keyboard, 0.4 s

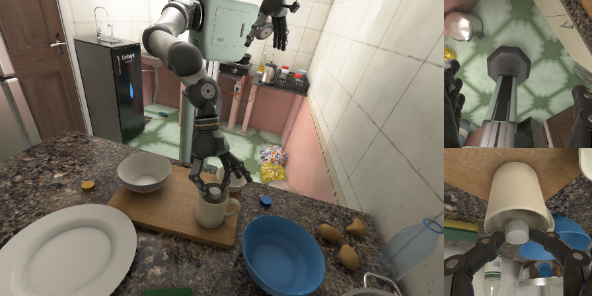R 40 376 386, 24 88 -40, 86 0 52, 26, tips 0 -24 145, 23 93 136, 0 20 147, -23 93 136. L 167 81 826, 0 100 0, -86 0 -51, 126, tips 0 76 145, 23 -74 147, 0 -74 147, -23 -74 147. Camera 509, 8 55 83, 99 -15 0

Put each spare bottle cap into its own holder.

R> f5 thumb 0 -5 1 middle 0 6 1
